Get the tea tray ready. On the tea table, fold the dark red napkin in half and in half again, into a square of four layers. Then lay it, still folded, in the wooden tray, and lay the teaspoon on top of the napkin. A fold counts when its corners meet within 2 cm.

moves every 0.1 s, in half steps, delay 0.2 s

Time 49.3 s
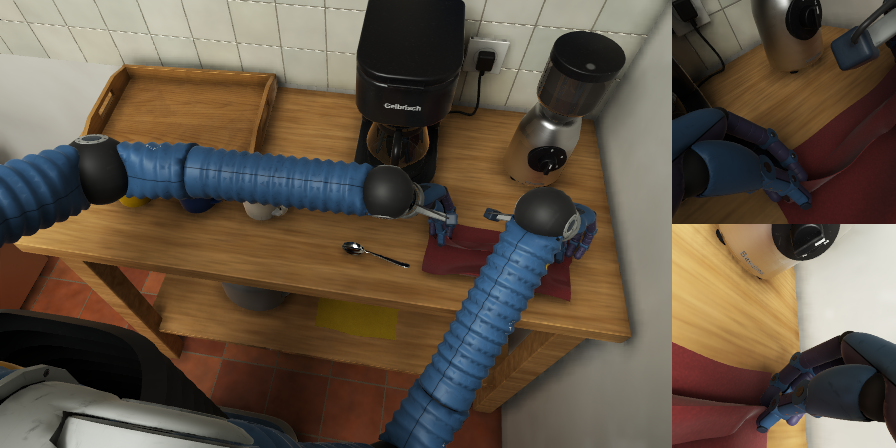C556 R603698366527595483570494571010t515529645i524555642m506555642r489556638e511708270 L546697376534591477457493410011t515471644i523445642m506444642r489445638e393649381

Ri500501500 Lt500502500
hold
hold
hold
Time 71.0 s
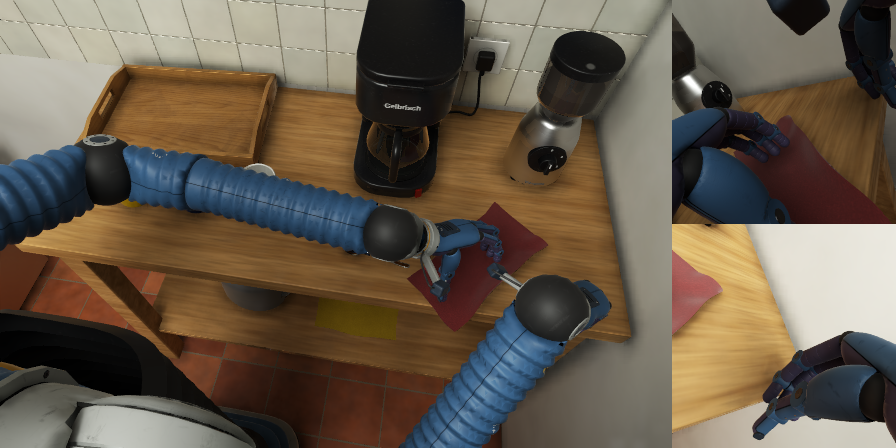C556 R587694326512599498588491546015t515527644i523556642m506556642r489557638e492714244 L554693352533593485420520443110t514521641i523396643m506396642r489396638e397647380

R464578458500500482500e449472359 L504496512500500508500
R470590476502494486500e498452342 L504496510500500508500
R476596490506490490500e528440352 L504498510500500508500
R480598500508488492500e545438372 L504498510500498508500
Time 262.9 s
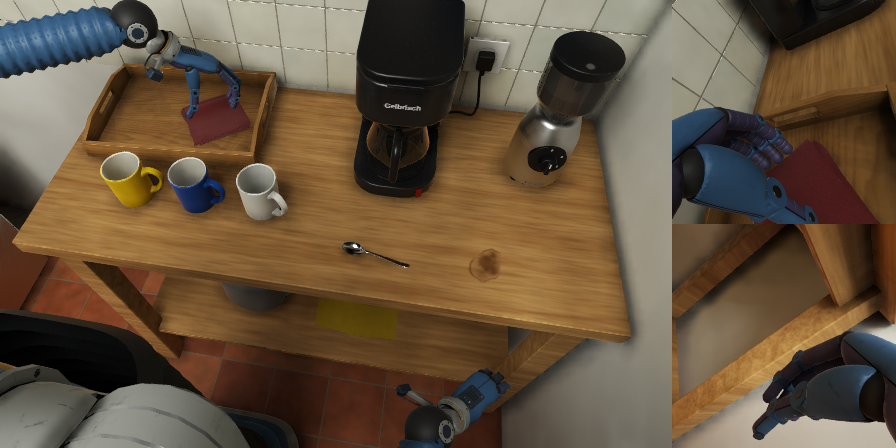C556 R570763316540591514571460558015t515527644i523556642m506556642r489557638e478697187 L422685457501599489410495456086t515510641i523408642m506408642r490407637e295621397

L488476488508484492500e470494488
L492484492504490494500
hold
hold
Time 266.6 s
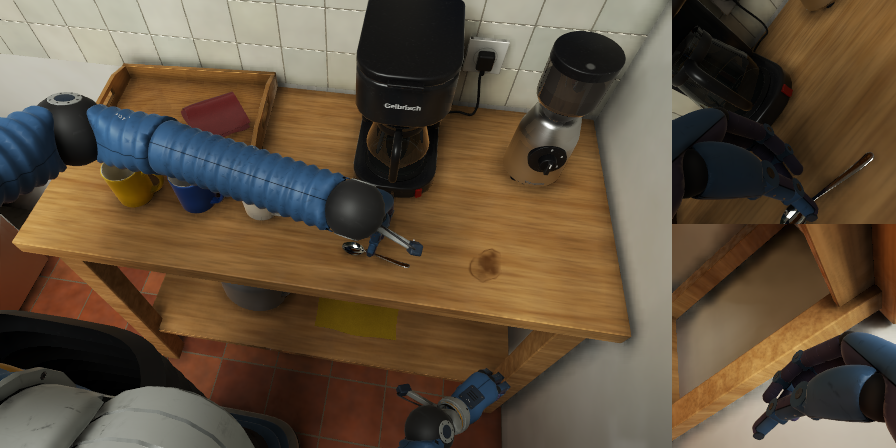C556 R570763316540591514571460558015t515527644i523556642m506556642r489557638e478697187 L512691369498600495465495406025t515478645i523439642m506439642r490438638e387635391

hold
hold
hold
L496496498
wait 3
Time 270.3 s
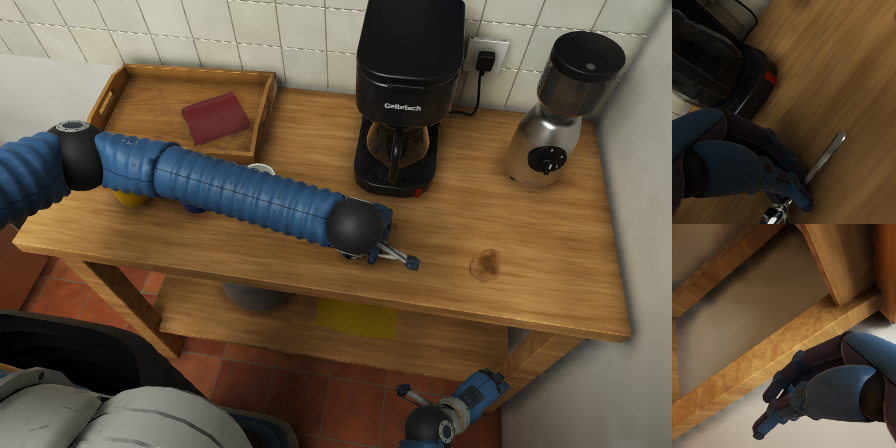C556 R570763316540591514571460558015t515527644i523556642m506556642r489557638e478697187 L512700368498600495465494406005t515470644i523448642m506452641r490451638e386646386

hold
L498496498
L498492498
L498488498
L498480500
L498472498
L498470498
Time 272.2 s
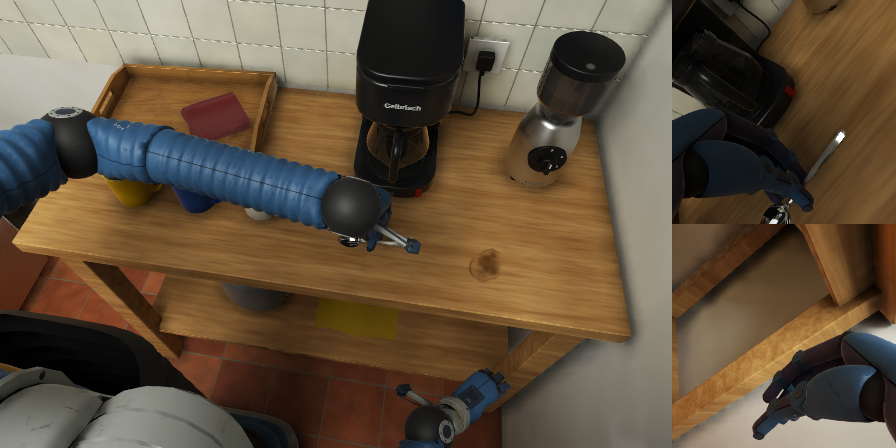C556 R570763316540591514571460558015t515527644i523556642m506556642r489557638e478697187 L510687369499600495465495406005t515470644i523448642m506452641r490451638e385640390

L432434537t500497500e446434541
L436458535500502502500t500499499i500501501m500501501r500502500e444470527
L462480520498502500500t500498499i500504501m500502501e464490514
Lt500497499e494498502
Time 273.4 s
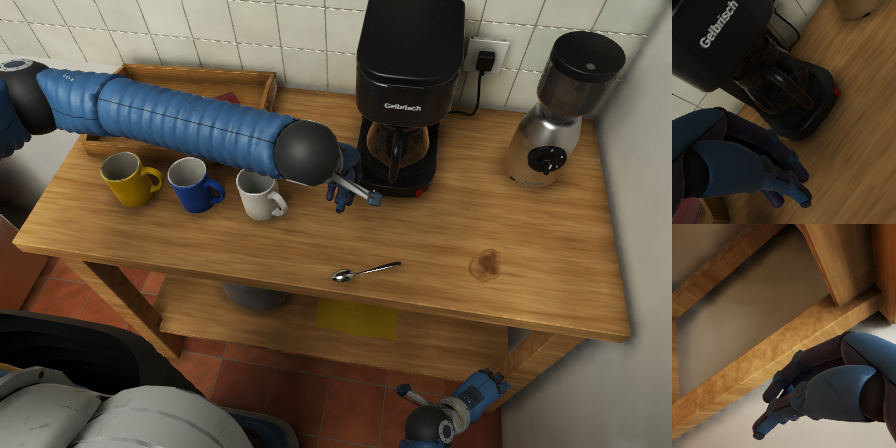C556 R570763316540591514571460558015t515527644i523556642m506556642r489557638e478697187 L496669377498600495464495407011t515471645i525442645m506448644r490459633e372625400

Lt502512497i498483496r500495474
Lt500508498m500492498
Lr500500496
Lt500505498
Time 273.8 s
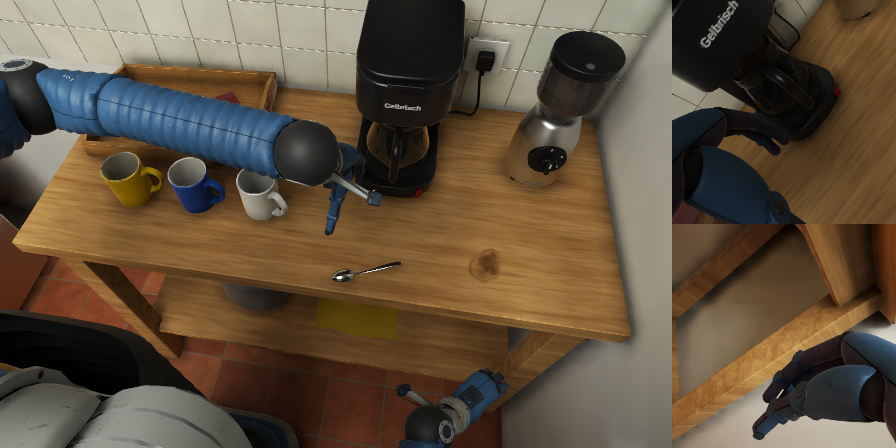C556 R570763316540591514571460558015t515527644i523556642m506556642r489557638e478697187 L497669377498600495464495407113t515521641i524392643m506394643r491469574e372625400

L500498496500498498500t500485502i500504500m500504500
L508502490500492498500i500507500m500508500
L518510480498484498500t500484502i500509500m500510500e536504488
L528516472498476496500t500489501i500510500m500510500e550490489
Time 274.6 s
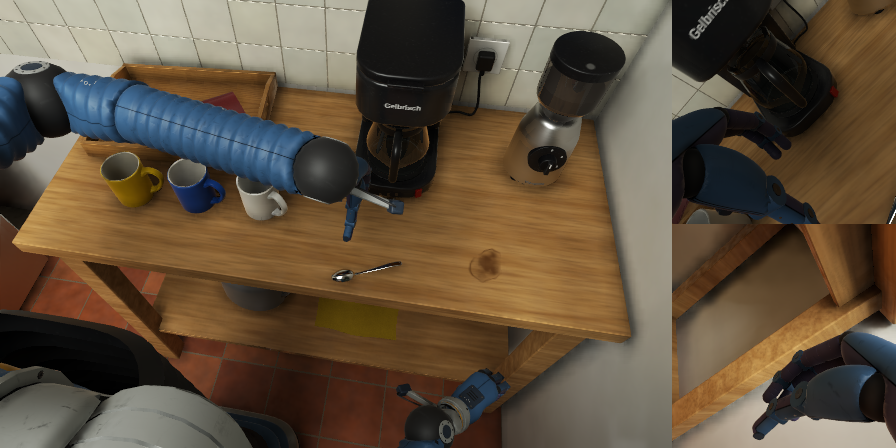C556 R570763316540591514571460558015t515527644i523556642m506556642r489557638e478697187 L503673372502600494479494402085t515504645i524403642m506404642r491469570e380625397

L528530476498478496500i500510500m500510500
L526530478500478496500t500497499i500511500m500510500
L526530478500480496500t500495501i500511500m500511500
L524530480500482496500t500493501i500511500m500511500
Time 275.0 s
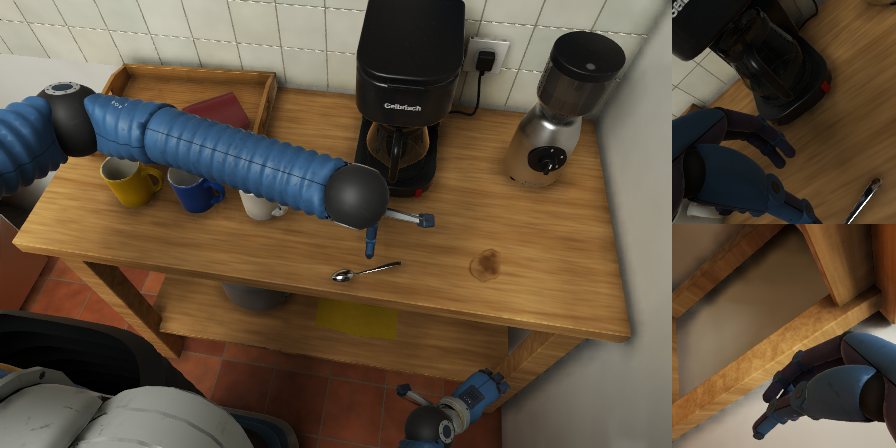C556 R570763316540591514571460558015t515527644i523556642m506556642r489557638e478697187 L510679367505600492496492400068t515501643i524417642m506418642r491469570e390631391

L522530482500484496500t500491501i500511500m500511500
L518528486500486496500t500489501i500507500m500505500e528520476
L514522488498488498500t500489501i500505500m500505500
L508512492t500493500i500501500m500501500
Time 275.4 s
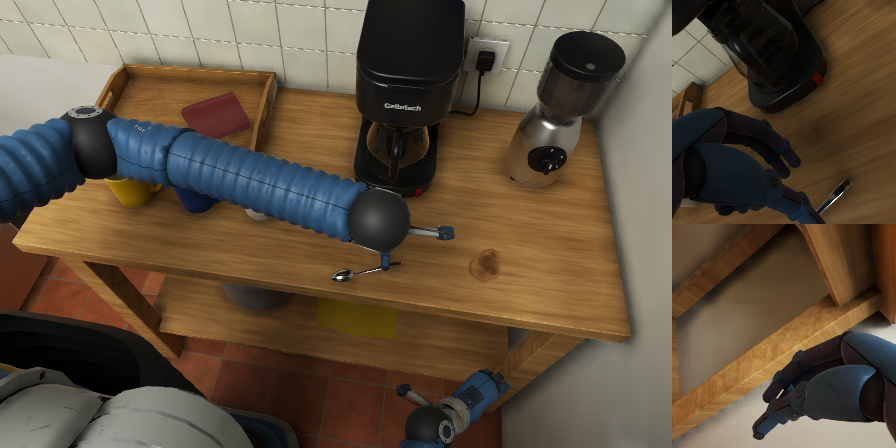C556 R570763316540591514571460558015t515527644i523556642m506556642r489557638e478697187 L515687363509599493510492401046t515493644i524431642m506432642r491469570e396638385

L504506496500496500500t500496500i499505499m500506498r500500499
Lt500501500i500502500m500502500r501500500
Lt500498500
Lt500495500i500501500m500501500
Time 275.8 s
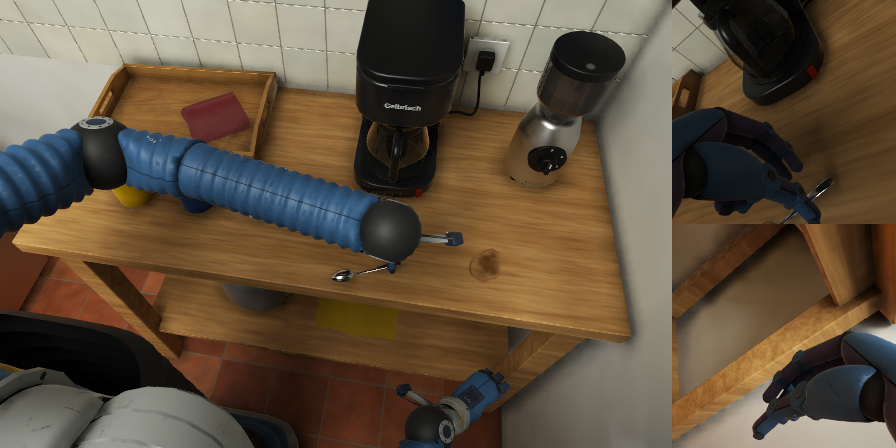C556 R570763316540591514571460558015t515527644i523556642m506556642r489557638e478697187 L518690361510599493516491402031t515483645i524437642m506437642r491469570e399640382

Lt500484500i499506498m500506497r500499497
L498498498t500499500i499500500m500499500r499500500
L498504496t500503500i500498501m500497501
L498514496
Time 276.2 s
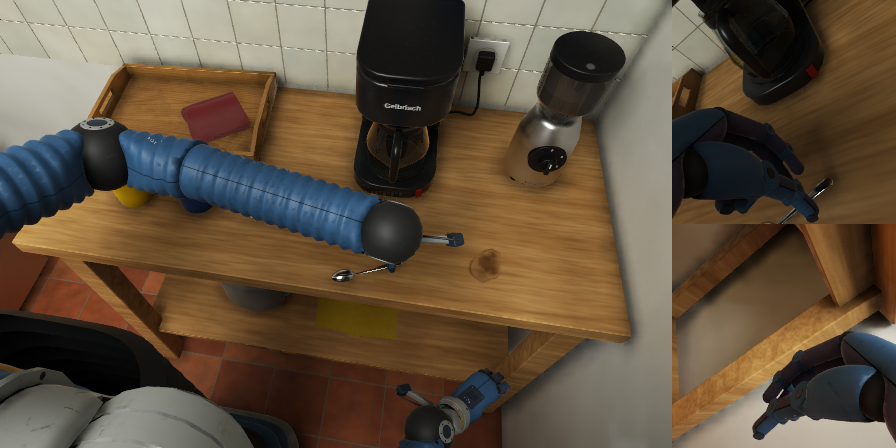C556 R570763316540591514571460558015t515527644i523556642m506556642r489557638e478697187 L518691361510599493516491402021t515476645i524440641m506441641r492468569e399640382

L498526496r500500501
L498534498
L498530498
L498520498500500498500e502508494
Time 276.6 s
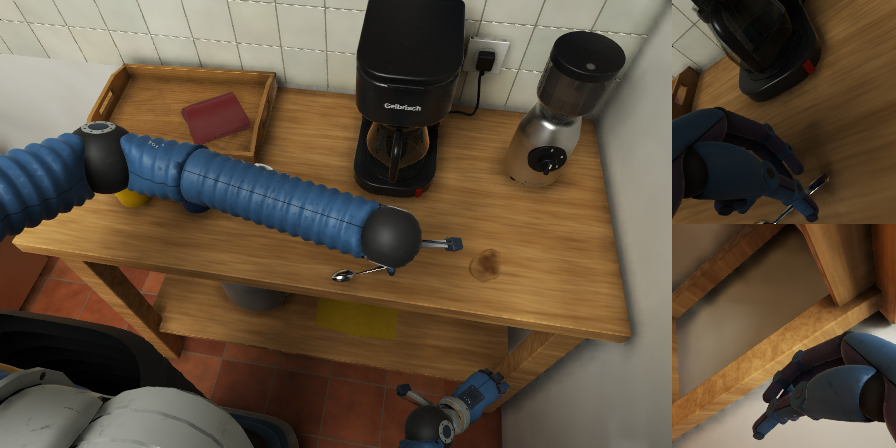C556 R570763316540591514571460558015t515527644i523556642m506556642r489557638e478697187 L518694361510599493516491402026t515479645i523438642m506438642r491469570e399642381

L496510498e504500498
L496504498
L498500498
hold
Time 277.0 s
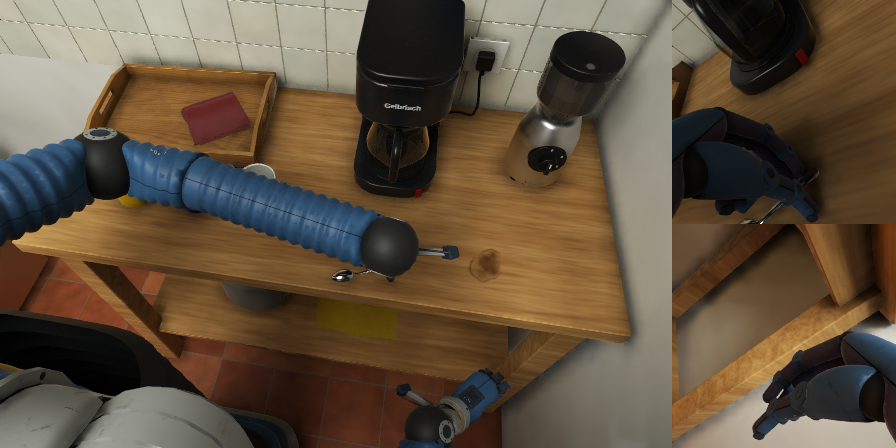C556 R570763316540591514571460558015t515527644i523556642m506556642r489557638e478697187 L518700361510599493516491402026t515479645i523438642m506438642r491469571e399644381

hold
L498498498
hold
hold
Lm501500501
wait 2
Lt500497500i500504500m500502501
Lt500496500i500505500m500505501
L498500498i500506500
Lt500496500i500506500m500505500
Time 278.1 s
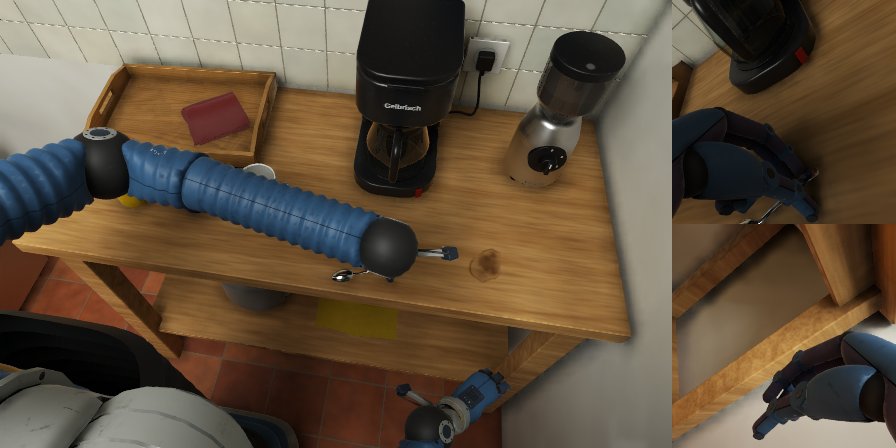C556 R570763316540591514571460558015t515527644i523556642m506556642r489557638e478697187 L518700361510599493516491402024t515479645i524439642m507439642r491469571e399644381

L498498498t500496499i500506499m500505500
Li500506499m500505500
Lt500496499i500505500m500505500
Lt499500500i500504500m499500500
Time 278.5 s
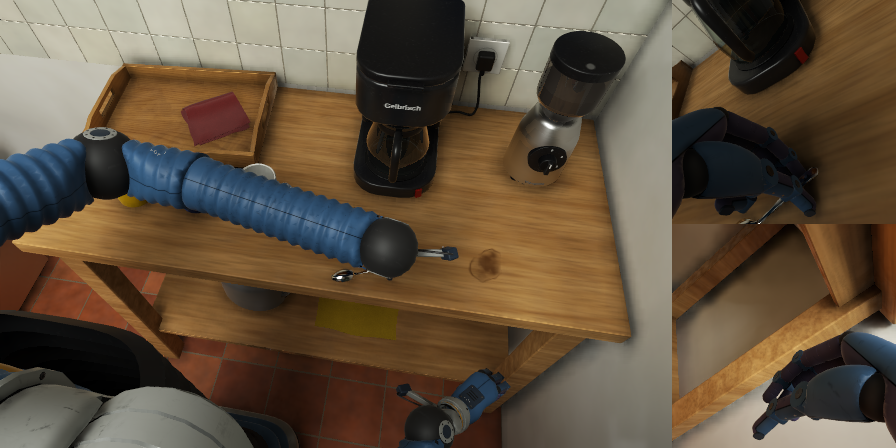C556 R570763316540591514571460558015t515527644i523556642m506556642r489557638e478697187 L518700361510599493516491402011t515473645i524447642m507446642r491469571e399644381

Lt500501500i500504500
Lt500496500i500500499m500501499r500500499
L498498500t501491500i499501499m500504499r500499497
Lt500489499i499502498m500505498r500500496
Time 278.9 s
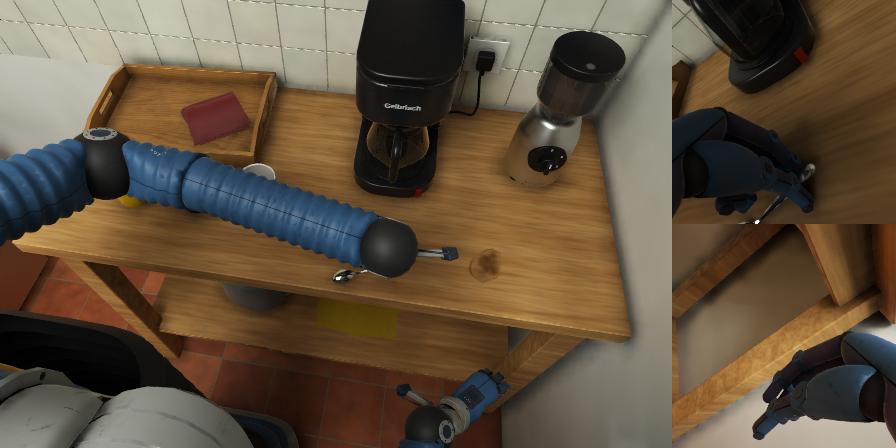C556 R570763316540591514571460558015t515527644i523556642m506556642r489557638e478697187 L518700361511599493516491402005t515471644i524453642m506449642r491469571e399644381

L498500498i499504499m500504499r500500496
Lt500493500i499505499m500504499r500499496
Lt501493500i499506498m500505499r500499496
L498500498r500499497
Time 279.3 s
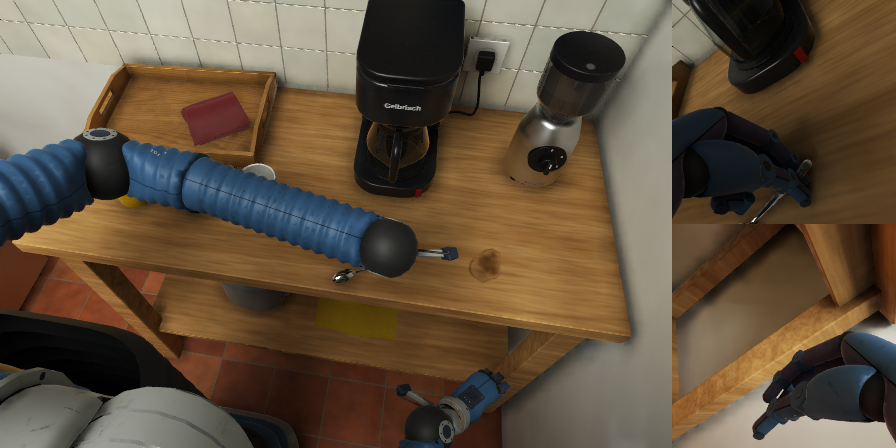C556 R570763316540591514571460558015t515527644i523556642m506556642r489557638e478697187 L518700361511599493516491402000t515465644i523453641m506452641r491468566e398644381

Lt501492499r500499497
Lr500499497
hold
Lr500499497
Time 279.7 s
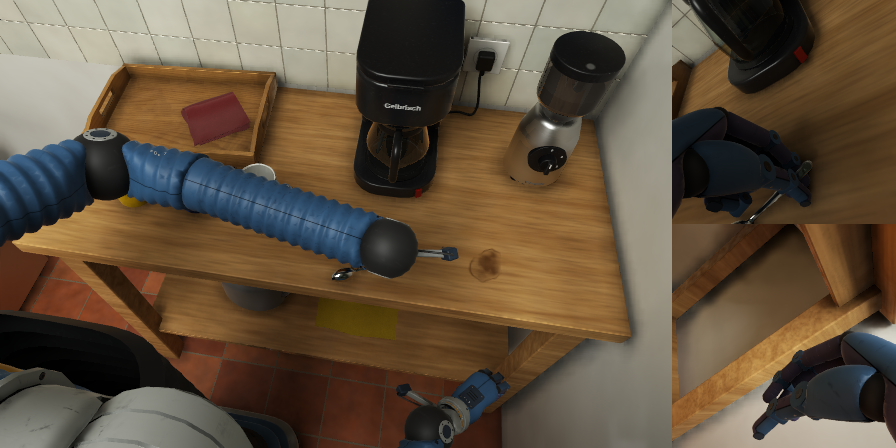C556 R570763316540591514571460558015t515527644i523556642m506556642r489557638e478697187 L518700361511599493516491402000t515465644i524454641m507454641r491467562e398644380

hold
L498496498
L498494500r500499499
L496490504502500500500
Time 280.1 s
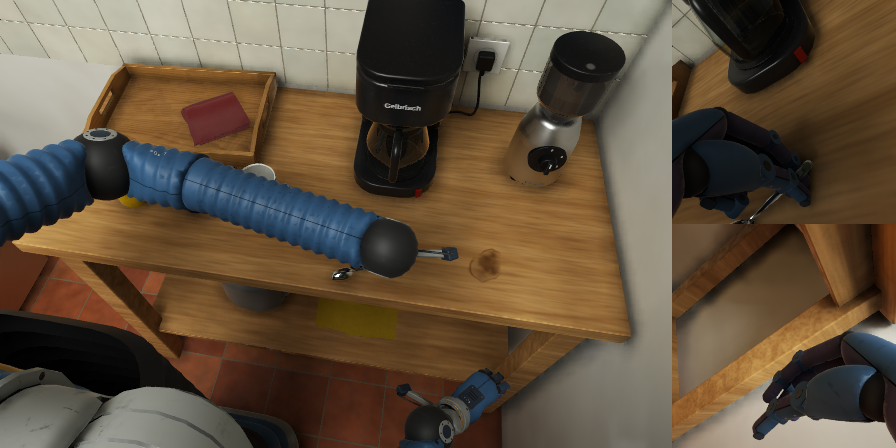C556 R570763316540591514571460558015t515527644i523556642m506556642r489557638e478697187 L518700361511599493516491402000t515465644i524454641m507454641r491466558e399644380

L494480508502502502500
L494470510502502504500
L492466516504504504500t500492499i499505499m499505498
L490466522504506502500
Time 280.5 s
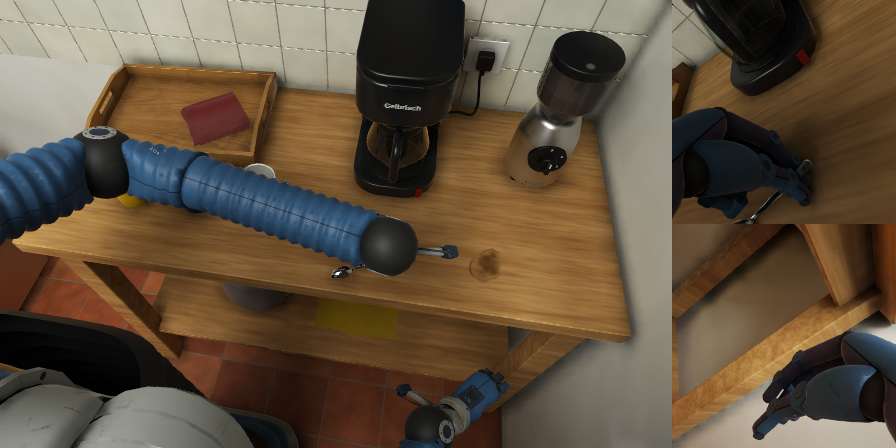C556 R570763316540591514571460558015t515527644i523556642m506556642r489557638e478697187 L518699362510599493515492402000t515465644i524454641m507453642r491465557e398644381

L486468528504508502500t501491499
L482470530502508504500i498505498m500505497
L482472532502510502500e486470522
L484476528504510502500t501490499m500506497
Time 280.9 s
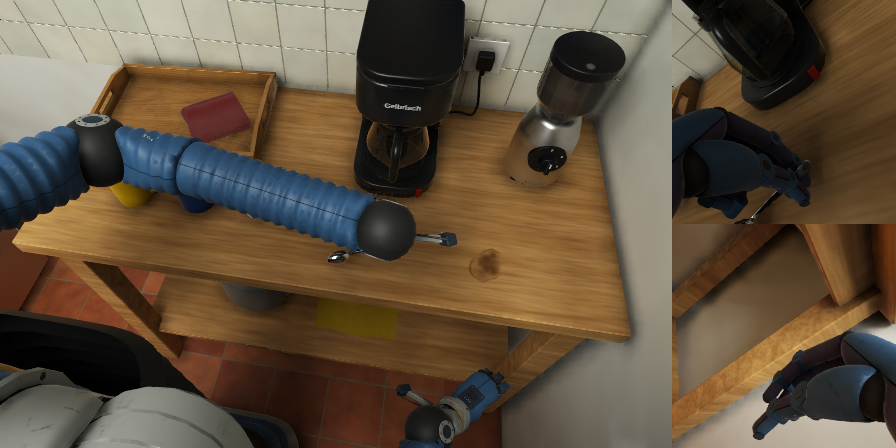C556 R570763316540591514571460558015t515527644i523556642m506556642r489557638e478697187 L516693367508600495511495401000t515465643i524455642m506454642r491465557e397639384

L486482522
L490486512502504502500
L494492504
hold
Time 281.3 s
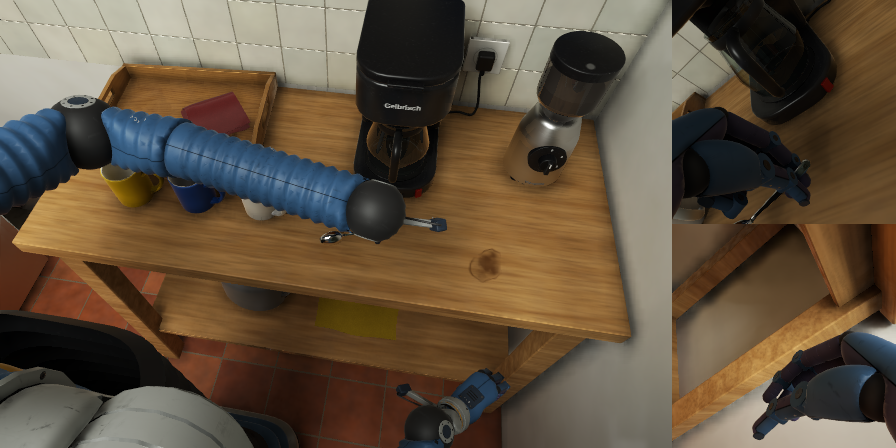C556 R570763316540591514571460558015t515527644i523556642m506556642r489557638e478697187 L513689373506600497506497400000t515464643i524455642m506454642r491465557e393634389

hold
Li498506497
hold
L498492500
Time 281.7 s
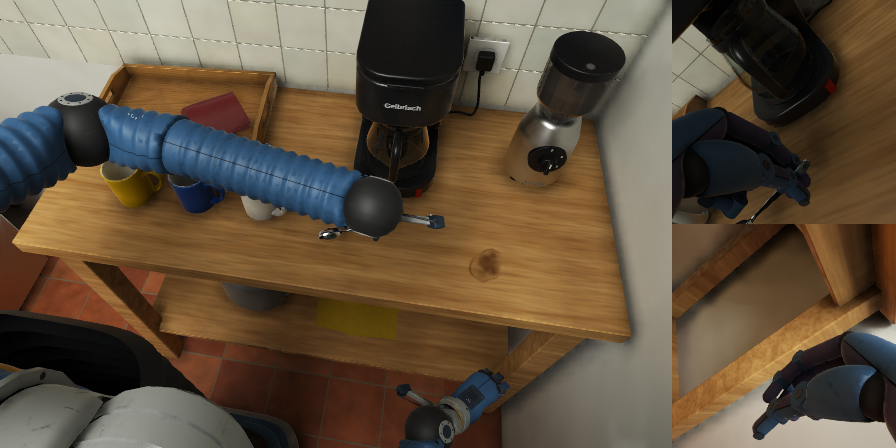C556 R570763316540591514571460558015t515527644i523556642m506556642r489557638e478697187 L513688373505600497505497400000t515464643i524455642m506454642r491465557e392633389

L496484500
L492472502500502498500
L488456506500504498500
L482440512500506500500t502490499i499505498m499504498
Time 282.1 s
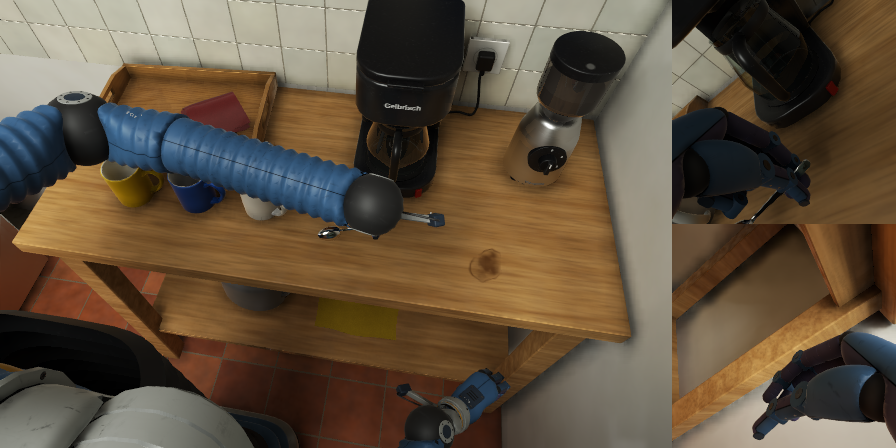C556 R570763316540591514571460558015t515527644i523556642m506556642r489557638e478697187 L512686374505600497505497400000t515464643i523455642m506455642r491465557e392633389

L474430518498506500500e480462522
L462430524498508500500e466454530
L446438533500508500500i498506498m500505498e450426541
L432452543500508502500e434434541
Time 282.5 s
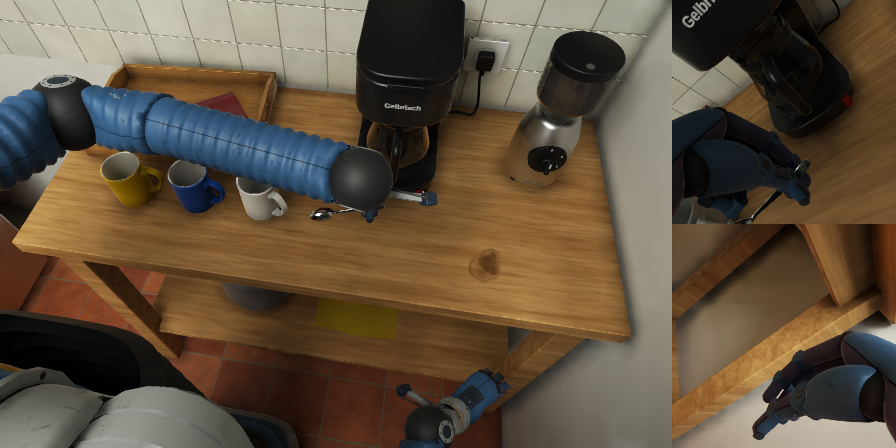C556 R570763316540591514571460558015t515527644i523556642m506556642r489557638e478697187 L508674377506600496500496400000t515464643i524455642m506454642r491465557e388628393

L421462551500508502500e422454535
L415472553500510502500e410476529
L413476555500510502500e406482525
L415480557498508500500e404482521
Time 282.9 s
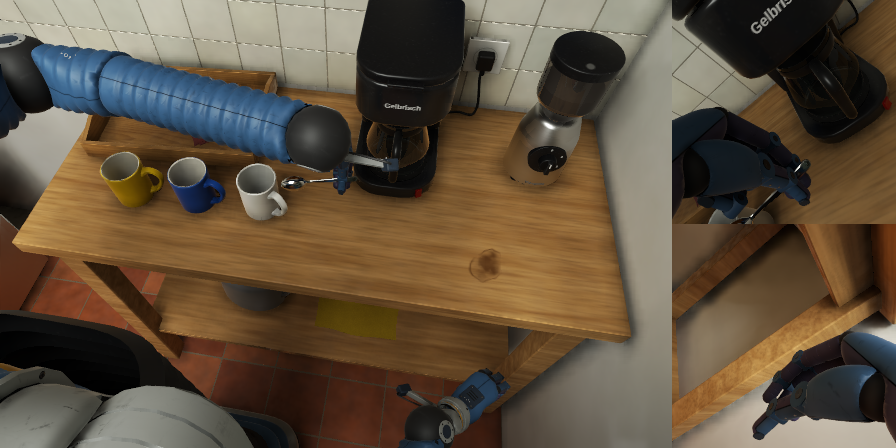C556 R570763316540591514571460558015t515527644i523556642m506556642r489557638e478697187 L494666386505600497494497400000t515464643i524455643m506455642r491465557e374616402

L415482559498508500500
L419486563500508500500
L421490565500508502500
L425496571500508500500e412488503
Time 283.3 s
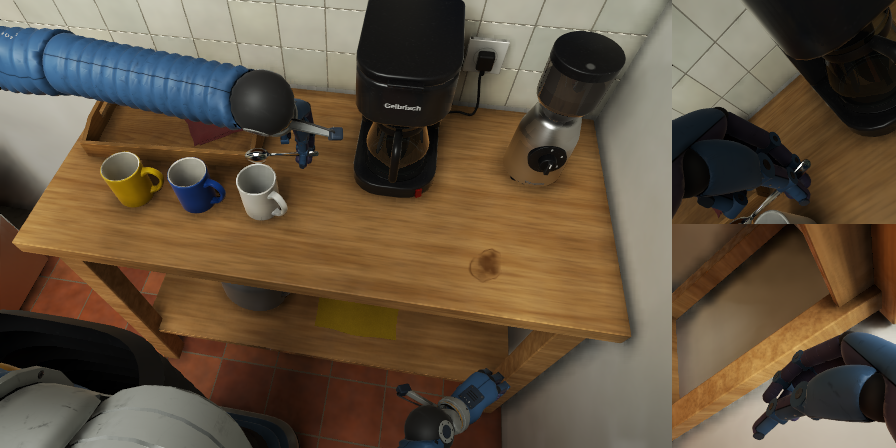C556 R570763316540591514571460558015t515527644i523556642m506556642r489557638e478697187 L477662399504600496487496401000t515464643i524455643m506455642r491465557e353612407

L429500575498508500500e414506497
L431504577498508500500e416516493
L433508579500508498500
L437508583500506498500
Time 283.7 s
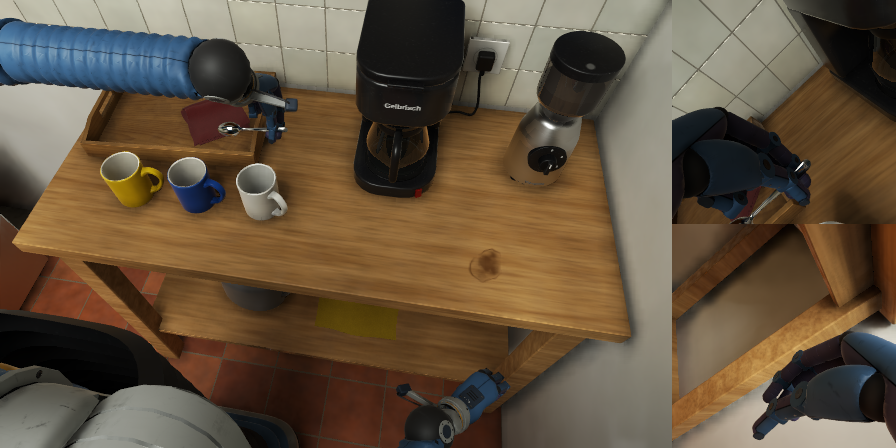C556 R570763316540591514571460558015t515527644i523556642m506556642r489557638e478697187 L462662415504600495482495402000t515464643i524455643m506455642r491465557e334611407

L439508583500506498500
L439510581500506498500e440498489
L437512581500506498500e444496489
L441514577500506498500e452498490
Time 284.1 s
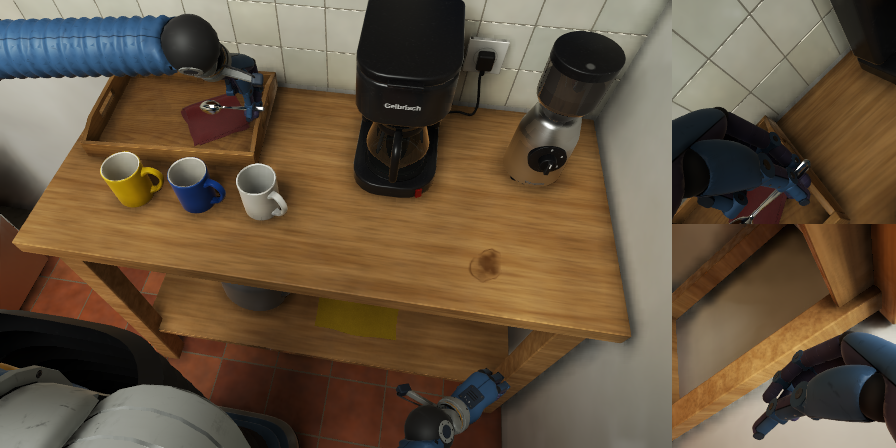C556 R570763316540591514571460558015t515527644i523556642m506556642r489557638e479697187 L450665432504600494477495403000t515464643i524455643m506455642r491465557e319613406

L445522573498506498500
L451528568500504498500
L459536560
L465542554
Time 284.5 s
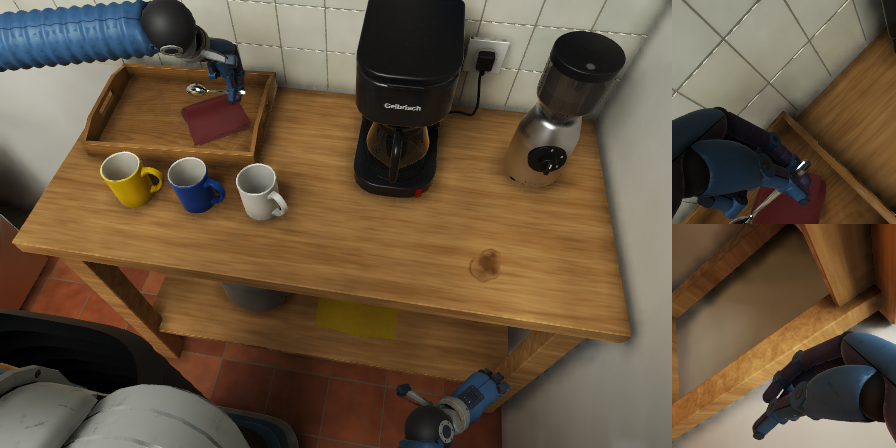C556 R570763316540591514571460558015t515527644i523556642m506556642r489557638e478697187 L439669449505600493472494404000t515464643i524455643m506455642r491465557e309612403

L472546548
L476548538500502500500e496520494
L482550524e496518494
L490544514e504520496
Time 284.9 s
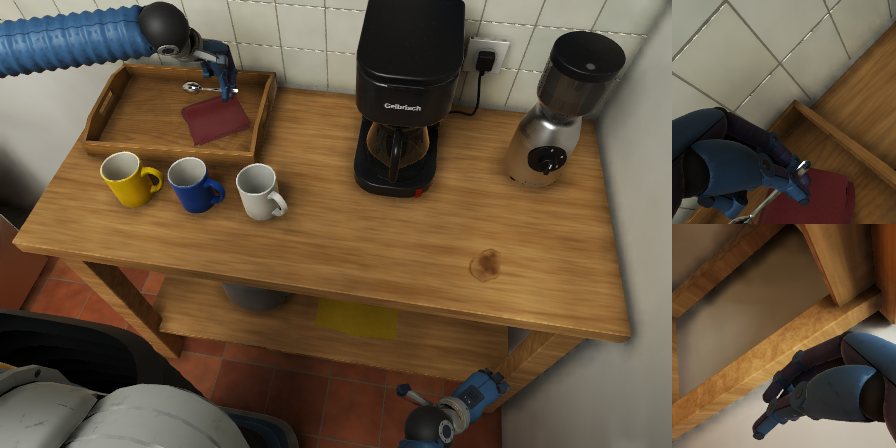C556 R570763316540591514571460558015t515527644i523556642m506556642r489557638e479697187 L432679460505600493472494404000t515464643i524455643m506455642r491465557e305617402

L496538504e504520496
L498528500
L498518498
L498508498
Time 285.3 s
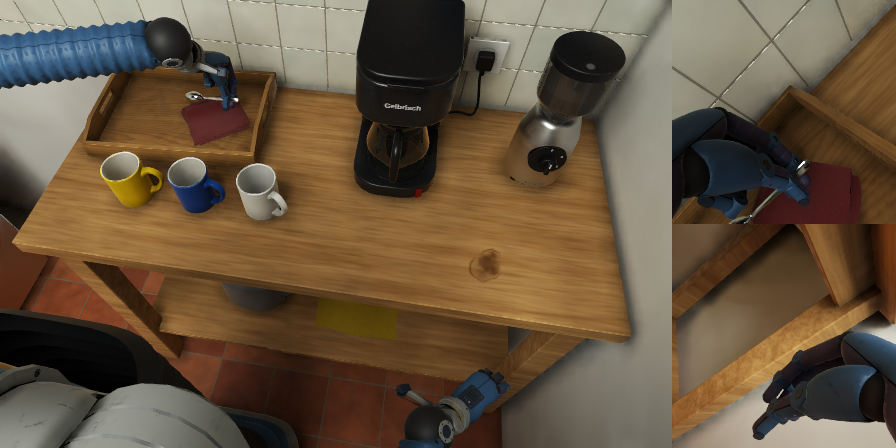C556 R570763316540591514571460558015t515527644i523556642m506556642r489557638e478697187 L431689463505600492471494404000t515464643i524455643m506455642r491465557e305620401

hold
hold
hold
L498500498
L498504496
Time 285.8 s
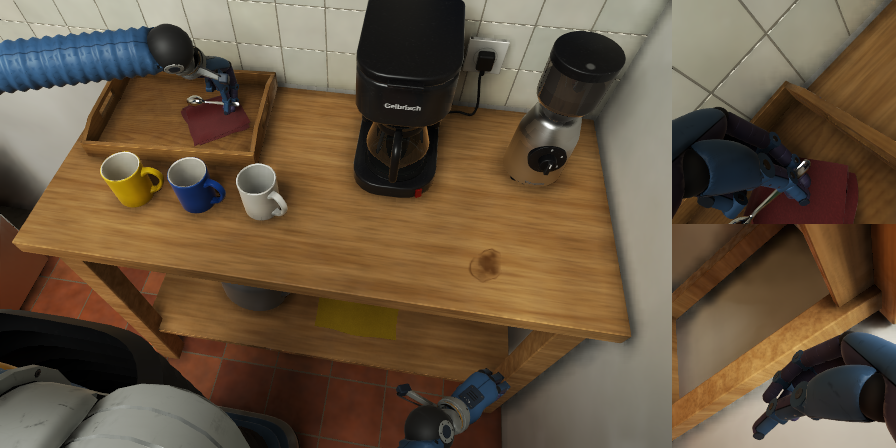C556 R570763316540591514571460558015t515527644i523556642m506556642r489557638e478697187 L431691463505600493471494404000t515464643i524455643m506455642r491465557e305622400

L498508494502498500500
L500512492
L500514494
L498514494
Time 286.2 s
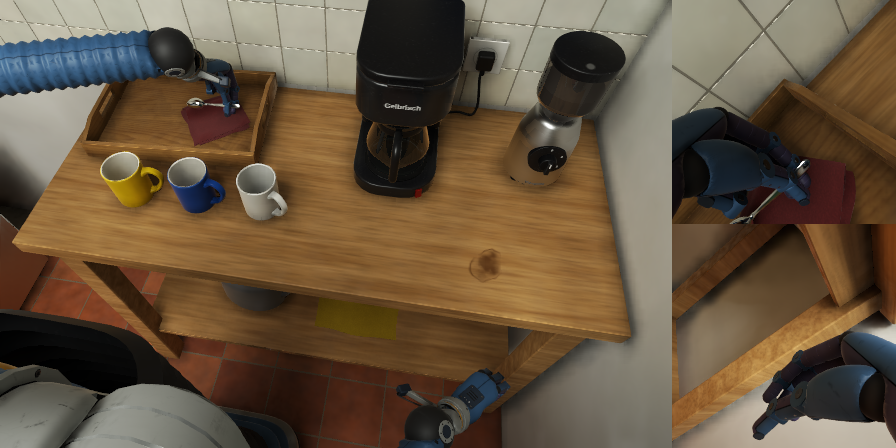C556 R570763316540591514571460558015t515527644i523556642m506556642r489557638e479697187 L431692462505600493472495404000t515464643i524455643m506455642r491465557e305623400

L498510496
L498506498
L498502498
L498500498
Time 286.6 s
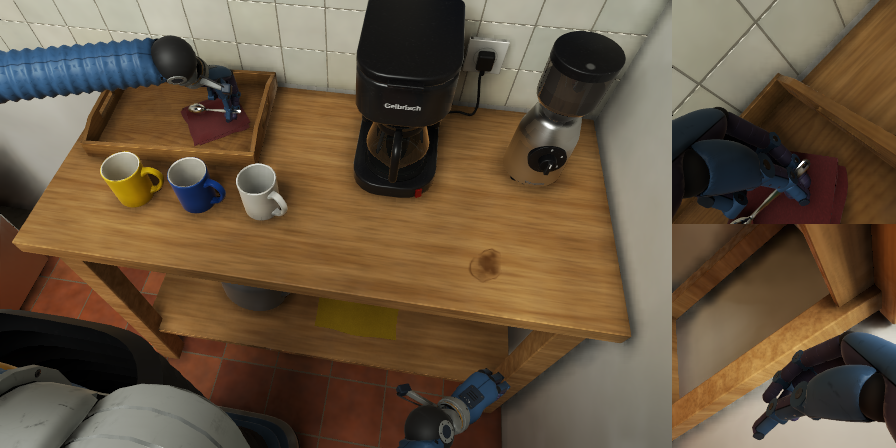C556 R570763316540591514571460558015t515527644i523556642m506556642r489557638e479697187 L431696461505600493472495404000t515464643i524455643m506455642r491465557e306625400

hold
hold
Lt501493499i499505498m500504498
Lt500498500i500502499m500501499
Lt500501500i500499500m500499500
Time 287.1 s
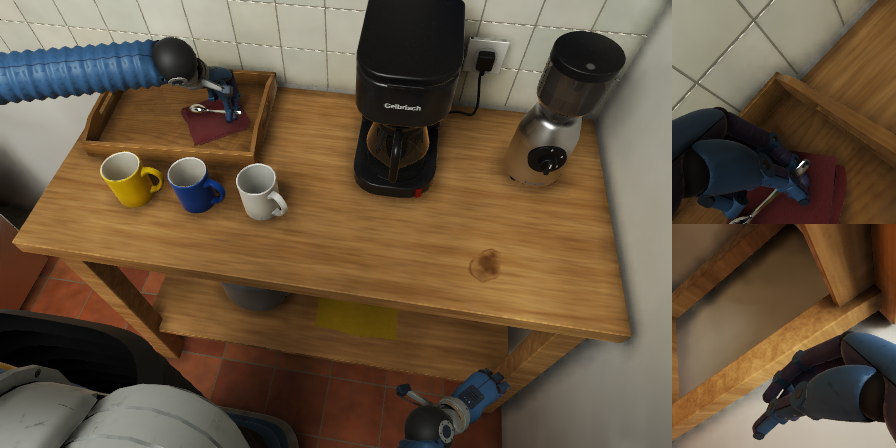C556 R570763316540591514571460558015t515527644i523556642m506556642r489557638e479697187 L431696461505600493472495404000t515464643i524455643m506455642r491465557e306625400

hold
Lt500501500i499499500m500499500
Li499499500m500499500
Lt500504501i500497500m500497500
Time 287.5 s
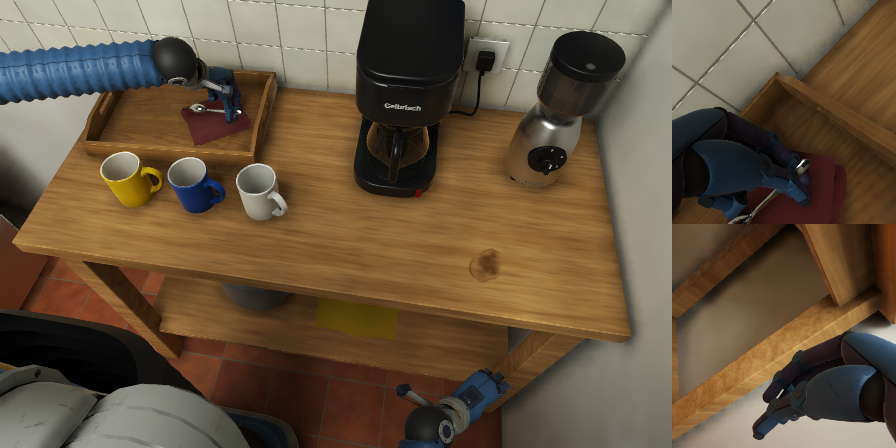C556 R570763316540591514571460558015t515527644i523556642m506556642r489557638e479697187 L431696461505600493472495404000t515465643i524453643m506453642r491465557e306625400

Lt500507501i500493500m500493500r500502504
Lt500509501i500490500m500491500r500504507
Lt500510500i500489499m500489499r501504508
Lt500511500i500490499m500489500r500501507
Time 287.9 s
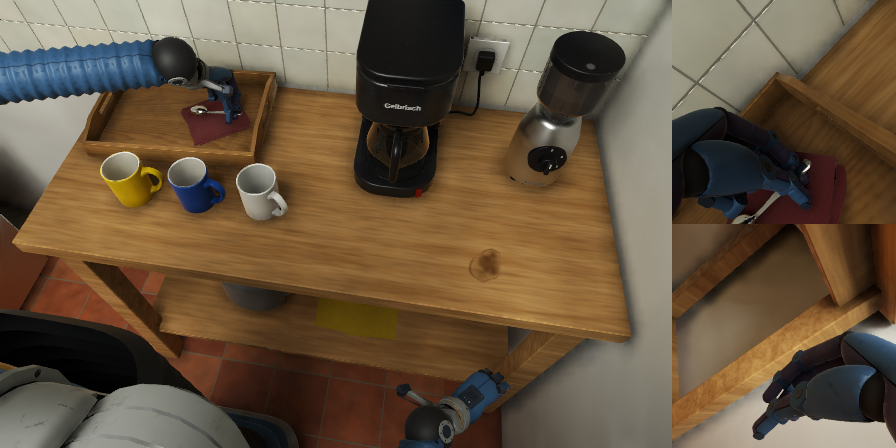C556 R570763316540591514571460558015t515527644i523556642m506556642r489557638e479697187 L431696461505600493472495404004t515469644i524450643m506450642r491465558e306625400

Li500493500r500500506
Lt500504500
hold
hold
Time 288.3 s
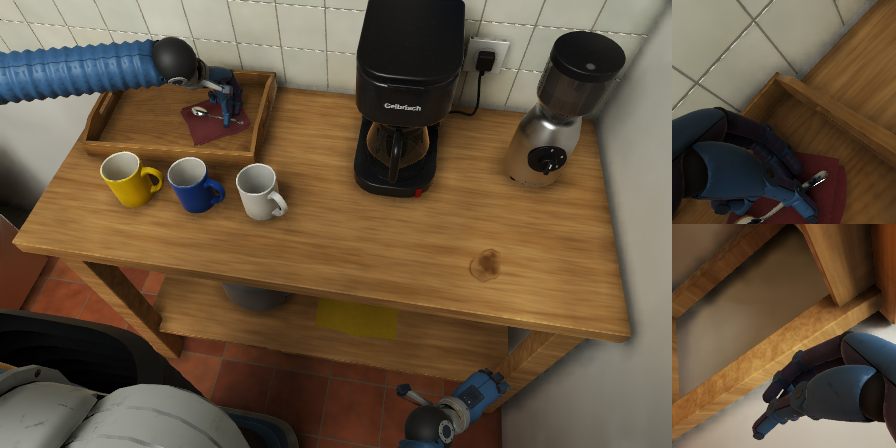C556 R570763316540591514571460558015t515527644i523556642m506556642r489557638e479697187 L431696461505600493472495404030t515481644i523437642m506436642r491468568e306625400

hold
L498488498
L498478498
L498460500e496482504
L496448498e494472506
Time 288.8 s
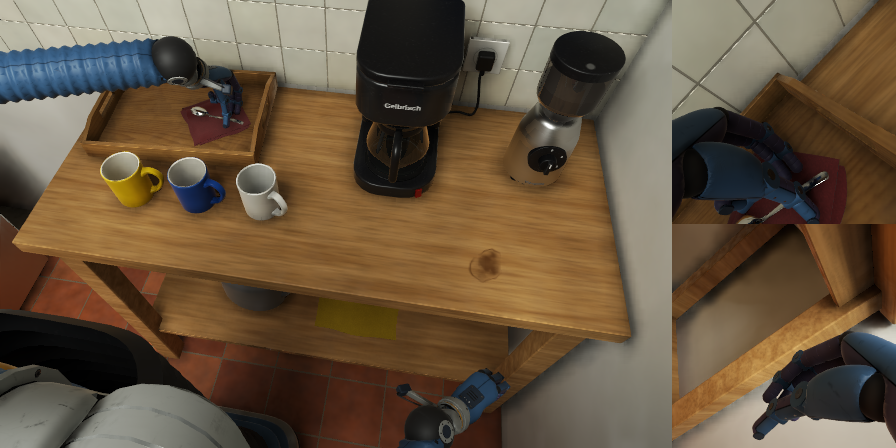C556 R570763316540591514571460558015t515527644i523556642m506556642r489557638e479697187 L431695461505600493472495404032t515482644i523436643m506435642r491469570e306625400

L494438492e490468506
L488432484500502500500e480468502
L474430470500504500500e468468498
L462428454502506502500
